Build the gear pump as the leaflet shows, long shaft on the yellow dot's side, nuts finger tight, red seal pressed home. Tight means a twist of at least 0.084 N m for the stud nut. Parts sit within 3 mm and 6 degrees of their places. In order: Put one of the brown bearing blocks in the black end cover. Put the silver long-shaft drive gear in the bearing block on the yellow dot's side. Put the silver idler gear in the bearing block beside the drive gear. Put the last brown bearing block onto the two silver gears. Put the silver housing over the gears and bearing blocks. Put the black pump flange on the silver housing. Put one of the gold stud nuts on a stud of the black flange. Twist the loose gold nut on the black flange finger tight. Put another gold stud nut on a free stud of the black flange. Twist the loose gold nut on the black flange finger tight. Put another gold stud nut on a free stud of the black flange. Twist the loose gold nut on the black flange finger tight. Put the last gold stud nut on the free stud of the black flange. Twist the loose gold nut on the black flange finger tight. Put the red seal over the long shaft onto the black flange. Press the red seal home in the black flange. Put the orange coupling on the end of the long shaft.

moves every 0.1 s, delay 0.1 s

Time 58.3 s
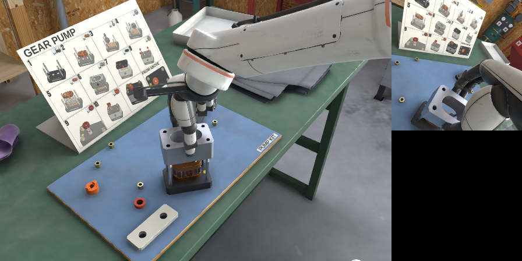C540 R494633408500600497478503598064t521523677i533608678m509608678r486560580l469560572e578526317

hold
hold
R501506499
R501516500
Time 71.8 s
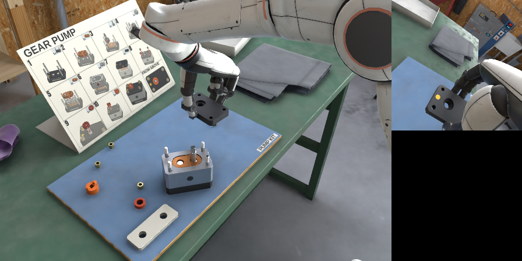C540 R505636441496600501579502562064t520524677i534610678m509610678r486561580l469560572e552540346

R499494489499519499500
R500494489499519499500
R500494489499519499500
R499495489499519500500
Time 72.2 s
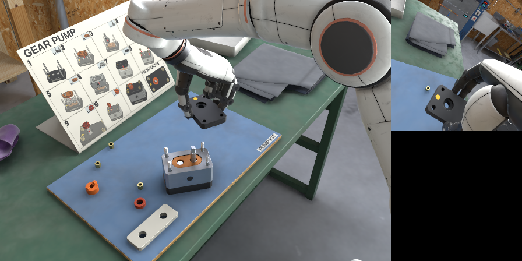C540 R504634436497600501593502537064t520524677i534610678m509610678r486561580l469560572e547544349

R499495490499520500500
R499495490499519500500
R499495490499519500500
R499495489499519500500
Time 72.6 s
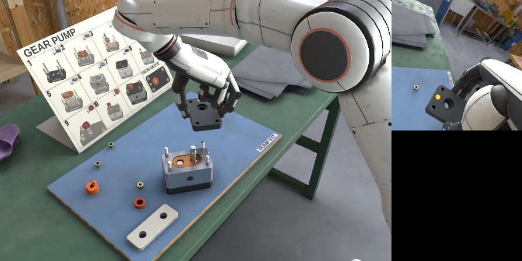C540 R503633433497600502599502512064t520524677i534609678m509610678r486561580l469560572e543548353

R499496490499520499500
R498496490499519499500
R497497490499519500500
R497497490500519500500
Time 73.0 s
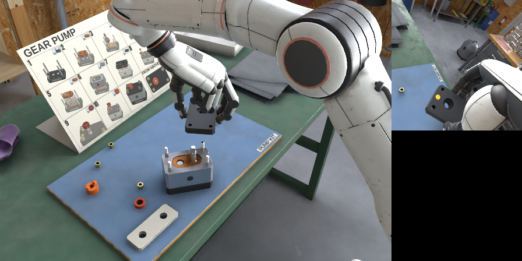C540 R502632428499600502598502479064t520524677i534610678m509610678r486561580l469560572e540553357

R498496490500519500500
R498496489499520501500
R498496489499520501500
R498498490499519500500
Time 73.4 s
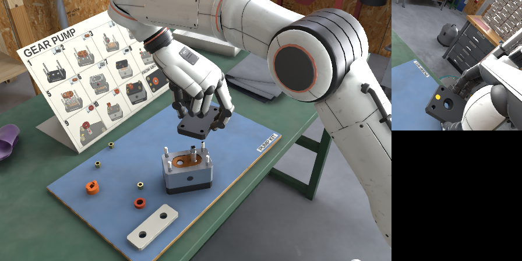C540 R500632424499600503587502451064t520524677i534610678m509610678r486561580l469560572e540556360

R497498490499519500500
R497497490499519501500
R498497490500519501500
R498497489500519500500
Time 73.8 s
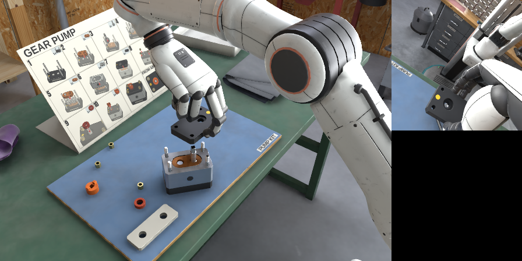C540 R498632421500600503572502431064t520524677i534609678m509610678r486561580l469560572e540558363

R498497489499519500500
R497496489499519501500
R497496488500519501500
R496496485500519501500
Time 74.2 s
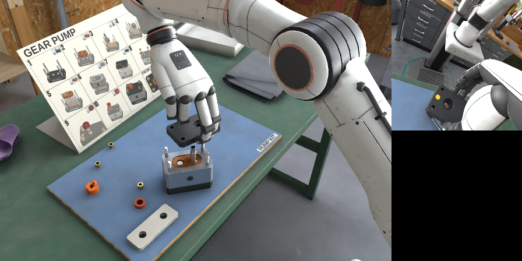C540 R497631417501600503549502413064t520524677i534609678m509610678r486561580l469560572e542557364

R495496482500519501500
R494496481500517501500
R495501484500511501500
R497505490499505502500
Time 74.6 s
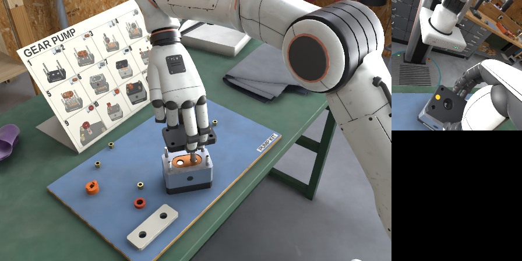C540 R494632410502600503524502403064t520524677i534609678m509610678r486561580l469560572e546552360

R499503495499502502500
hold
hold
hold
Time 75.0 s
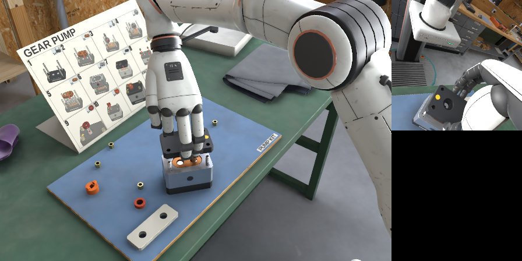C540 R493634408501600502521502402064t520524677i534609678m509610678r486561580l469560572e546552360

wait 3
R502497499
hold
R501497499
hold
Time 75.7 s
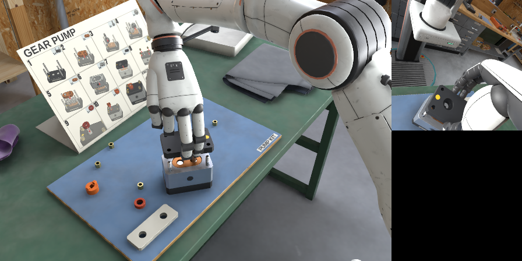C540 R494634408501600502521502402064t520524677i534609678m509610678r486561580l469560572e546551360

hold
R501498499500500499500
R500501499499500499500
R500505499
R501508500
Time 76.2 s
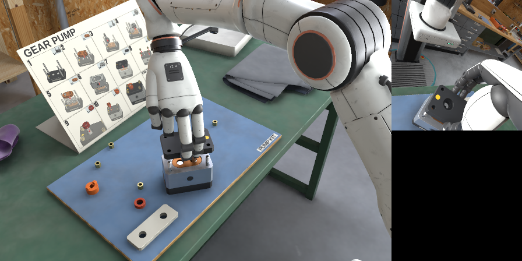C540 R493636408502600501521501402064t520524677i534609678m509610678r486561580l469560572e545553361

R501509499500500500500t503532493
R501508499
R501505499
hold
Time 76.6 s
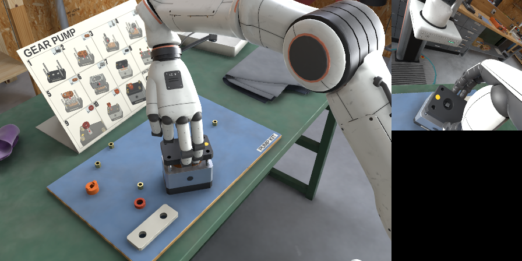C540 R493640408502600501521500402064t521524677i534609678m509610678r486561580l469560572e545554362

hold
hold
R501497499
R501503500
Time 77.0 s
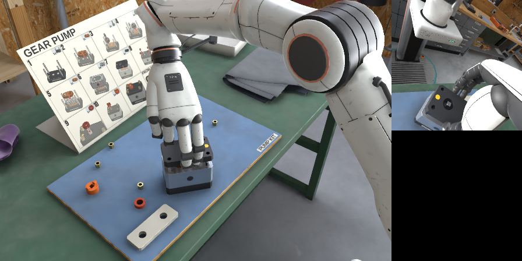C540 R493640408502600501521501402064t521524677i534609678m509610678r486561580l469560572e545554362

R501510500
R501511500
R501507499
R501502499
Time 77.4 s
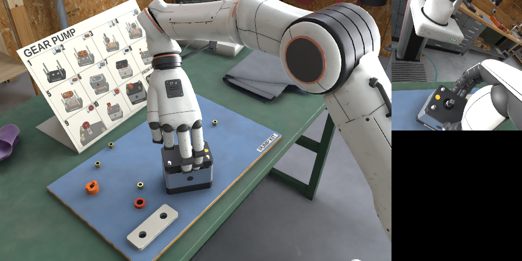C540 R493645409502600501521500402064t521524677i534610678m509610678r486561580l469560572e544555363

hold
R501498499
hold
R501500499t502524496i498488498m500487497
Rt501508499i499496499m500496499
Rt500499500i500501500m500501500
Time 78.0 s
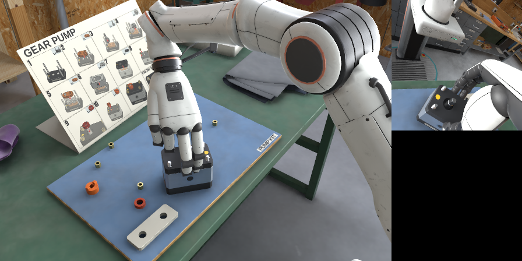C540 R494646408502600501521501402066t521523677i533611678m509611678r486561580l469560572e544555363

R501500499t500499500i501501500m500501500
Rt500499500i500502500m500502500
Rt500499500i500502500m500502500
Rt500494500i500505500m500505500r500499502l500499502
Rt501490500i500508500m500507500r500500505l500500504
Rt501493500i500505500r500498505l500499505
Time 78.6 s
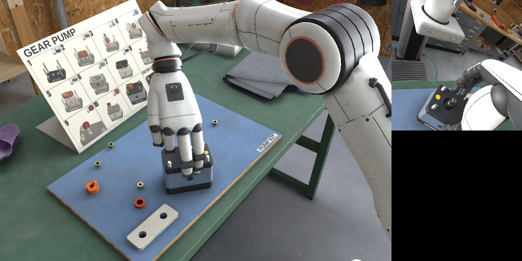C540 R494646408502600501521501402080t521516677i534617678m509617678r486560582l469559575e544555363

Rr500496506l501497508
Rt500501500r500497506l501497505
Rt500501500r500498505l501498504
R501497500r500500503l501500502
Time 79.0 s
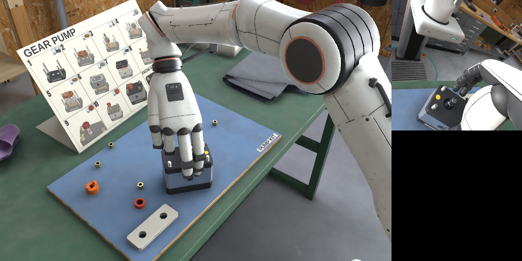C540 R494646408502600501521501402084t521514677i534619678m509619678r486556590l469556582e544555363

R501488499r500500503l501500502
R500478499l501500502
R500469498r500501502
R500467498
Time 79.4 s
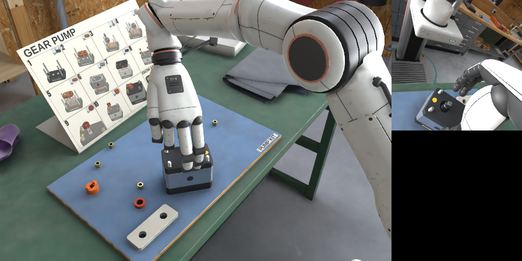C540 R493636408501600501521501402084t521514677i534619678m509619678r486557593l470556585e545553361

R500478498
hold
hold
hold
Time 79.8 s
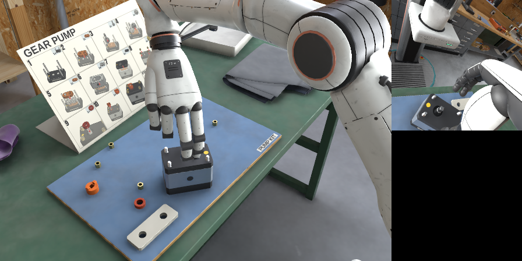C540 R493633408502600501521501402084t521514677i534619678m509619678r486557594l470556585e546552361

hold
Rt500497500i499505501m499493498
Rt500488501i495513502m498473485
Rt500481501i492523500m499448455
Rt500479499i492520498m500455444
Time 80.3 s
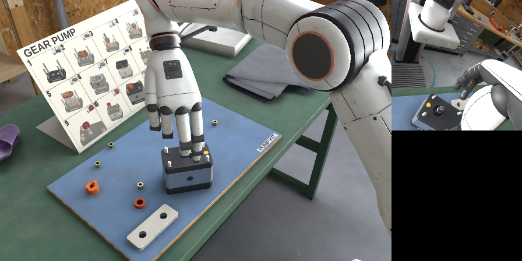C540 R493633408502600501521501402087t521501678i528636680m507584657r486557594l470556585e545552361

Rt500483497i493513496m502478450
Ri496505498
Rm501500489
hold
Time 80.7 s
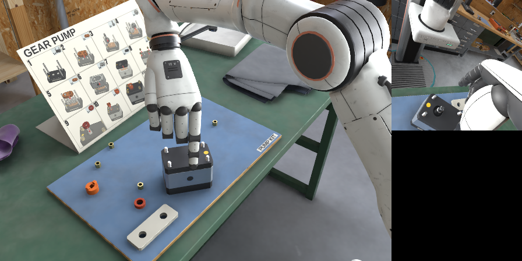C540 R493633408502600501521501402100t521484675i522648676m509562606r486557594l470556585e545552361

hold
R497496499t500508502i500498501
R491495498500499500500t500514502i499492502
R482503495500495500500t500516501i499490501
R474514493500490500500t500512500i500489501
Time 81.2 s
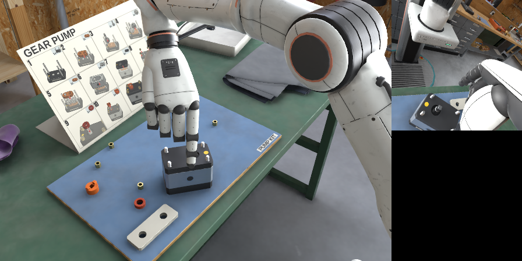C540 R490632408502600501523501403085t521495677i521642678m509562605r486557594l470556585e543555361

R467521492501487500500t500510500i500489500
R464523492501485500500t500512500i500489500
R463524491501484501500t500513500i500490500
R465526491501484501500t500511500i500489500
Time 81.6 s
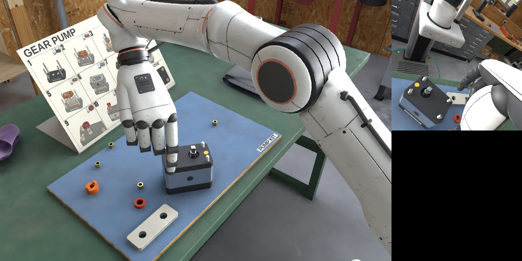C540 R474642404502600501545500411059t521513677i521625678m509562605r486557594l470556585e530568362

R473528492501486501500t500508497i500489500
R482529494501489502500t500508491i500489495
R491527498501494502500t501509484i501489487
R497522501501498501500t500505489i502488480
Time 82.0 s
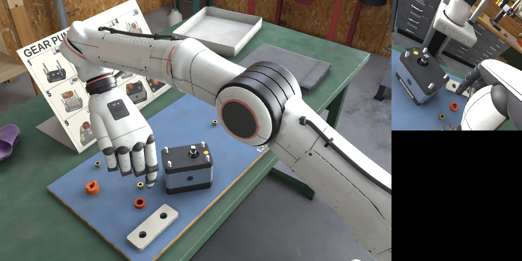C540 R465655401501600502559501419037t522527667i522608672m509562605r486557594l470556585e522578361

R501512502t501504491i502490485
Rt502508493i502490493
R501498500t502513494i501490499
Ri501494500
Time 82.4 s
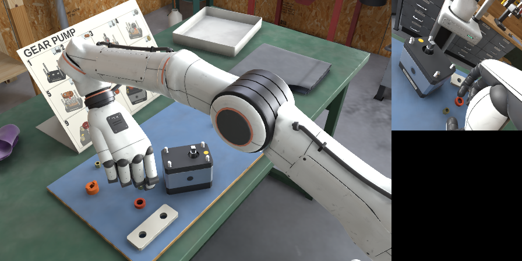C540 R464658401501600503559502419020t524536656i524594657m509562605r486557594l470556585e521579362

Ri500495500
hold
Rt500501500
Rt500501500
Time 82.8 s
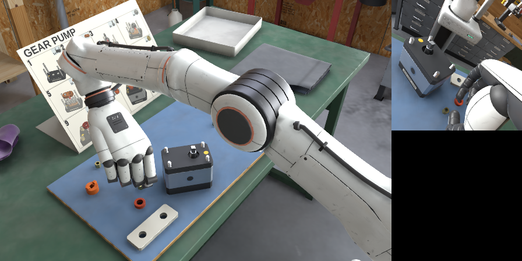C540 R464658401501600503559502419011t524543655i525589657m509562605r486557594l470556585e522579362

Rt500502500
Rt500500499i500497499
Rt500501500i500499500
Rt500501500
hold
Rt500501500
Ri500500499
hold
R501500500
R502506500
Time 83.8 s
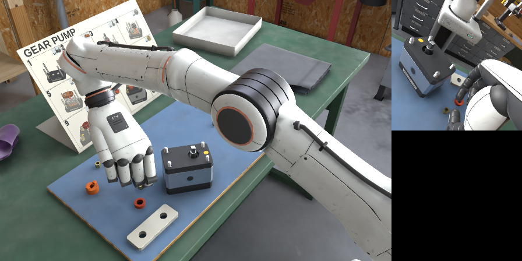C540 R464659401501600503559502419010t524544655i525589656m509562605r486557594l470556585e521579362

R502514500
R501519500
R500520501
R501516500
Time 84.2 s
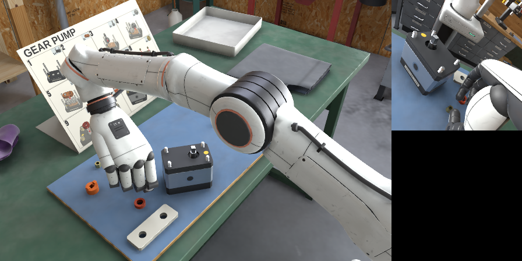C540 R464666402501600503559502419010t524544655i525589656m509562605r486557594l470556585e521582362

R501512500
R501505500
hold
hold
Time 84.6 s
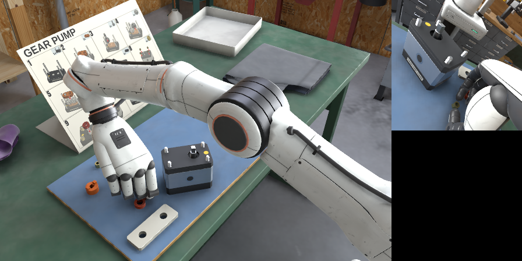C540 R465670402501600503559502419010t524544655i525589656m509562605r486557594l470556585e520583363

hold
Rt500502500i500498501
Rt500505500i500496501
Ri501495500
Rt500504500i501494500
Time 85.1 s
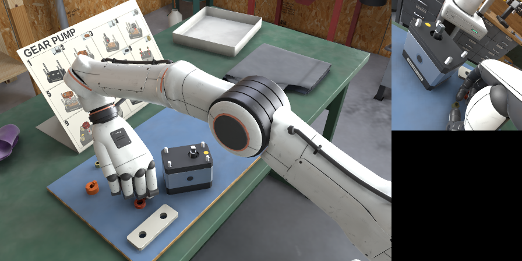C540 R465669402501600503559502419004t524548655i525586657m509562605r486557594l470556585e520583363

Rt500503500i501495500
Ri500495500
Rt500499499i500499499
Rt500501498i500498498m500500499r500500499l500500499
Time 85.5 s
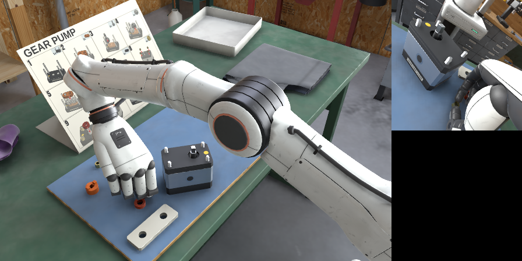C540 R465670402501600503559502419001t524550655i526582657m509562605r486557594l470556585e520583363

Rt501503498i501496498m500500495r500500496l500500496
Rt501505498i501495498r500500496l501500496
Rm500500495r500500496l501501496
Rt500506498i500495498m500500496r500500496l501501496
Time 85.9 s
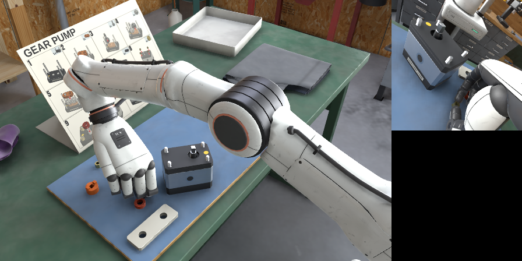C540 R465670402501600503559502419000t525551654i526581656m509562599r486557589l470556580e520583363

R501492500m500500496r500500496
R501484500i501495498m500500496r500501496l500501497
R501473501m500500496r500501496l500501497
R501466500500499500500t501505498m500500496r500501496l500501497
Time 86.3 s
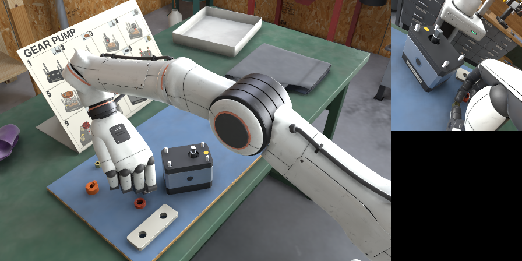C540 R464661402500600503559502419000t524551654i526581656m509562593r486558583l470558575e521581362

R504462499500496500500m500500496r499501497l500501497
R508463499500493500500
R510472498500488499500m500502498r499502498l500501498
R509484497500484499500
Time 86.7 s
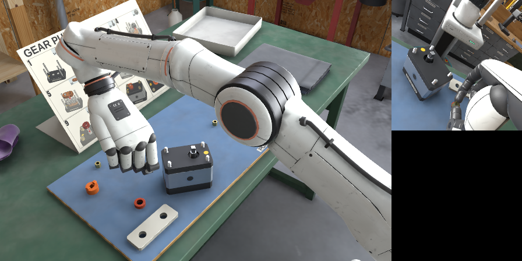C540 R467647402498600503570503428000t524551654i526581656m509564590r486559580l469559573e523574360

R509491496500481498500
R510493497500481498500m500500499r500502499
R510493497500481499500
R511494498500482499500
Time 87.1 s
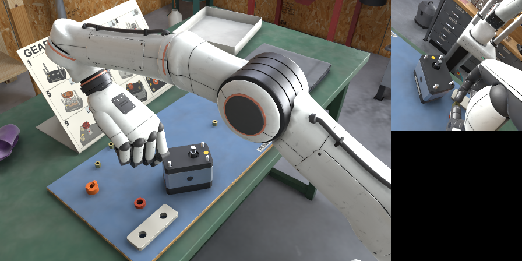C540 R470645401498600503585503448000t524551654i526581656m509564589r486561579l469559572e524568355

R511493498500482499500
R511493498501481499500
R512493498501481499500
R512494498500481499500
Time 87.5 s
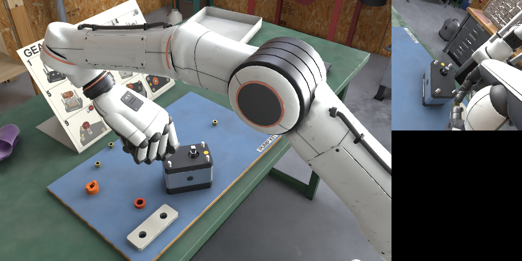C540 R474642401498600502596503474000t524551654i526581656m509564589r486561579l469559572e527559349

R511495498500482499500
R511495498501482499500
R511494498501481499500
R511494497500481500500
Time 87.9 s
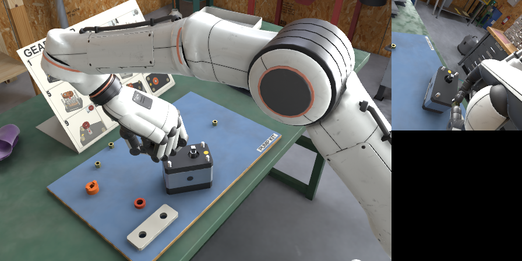C540 R479640400497600502600503502000t524551654i526581656m509564589r486561579l469559572e533550343

R511494497500482500500
R511495498501482499500
R511497498501482499500
R511501498500483500500
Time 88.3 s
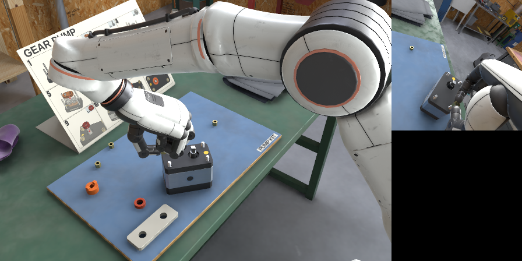C540 R483639399497600501596502529000t524551654i526581656m509564589r486561579l469559572e540542337

R508507499500487500500
R504512499500493500500
R502510500501497500500
hold
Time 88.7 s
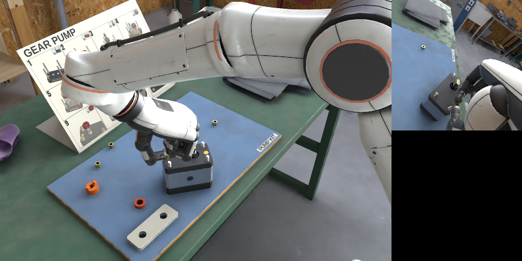C540 R485643399497600501591502542000t524551654i526581656m509564589r486561579l469559572e542540334

R501499499500500500500
hold
R501499500
hold
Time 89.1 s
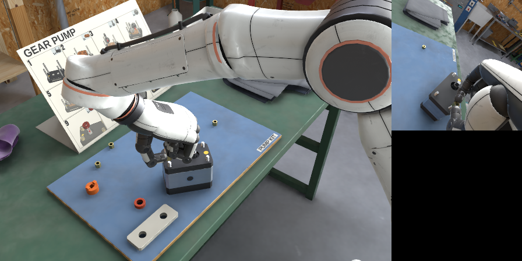C540 R485643398497600501591502542000t524551654i526581656m509564589r486561579l469559572e542540334

R501501500500500499500
R500505499500500498500
R499507499
R500508499
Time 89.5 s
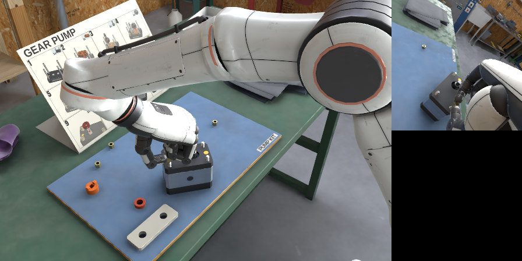C540 R485645398499600501591500542000t524551654i526581656m509564589r486561579l469559572e540541335

R502507499
R502507499500501500500
R502506499500507500500
R501501500500513500500
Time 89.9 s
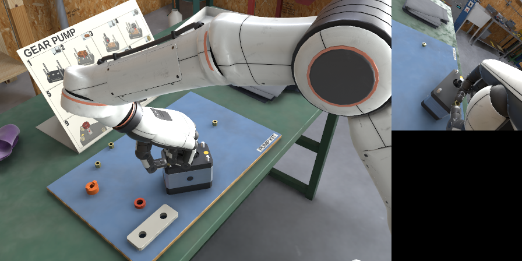C540 R485648398499600501592500538000t524552654i526580656m509564589r486561579l469559572e539543336

R500498500500516500500
R500499500500517500500
R501500500499518500500
R501500500499518500500
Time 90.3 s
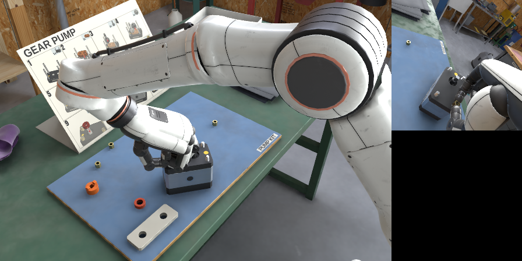C540 R484647398500600501600500510000t524551654i526581656m509564589r486561579l469559572e535547340

R500500500500517500500
R500500500500516500500
R501500500499510501500
hold
